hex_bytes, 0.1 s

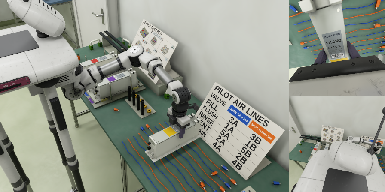R 160 912 837, 0 100 0, 55 0 -84, 58. Base. Camera 1082, 0 64 77, 100 -1 0

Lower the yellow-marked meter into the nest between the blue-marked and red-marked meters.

80171E73F80080080090C800800800
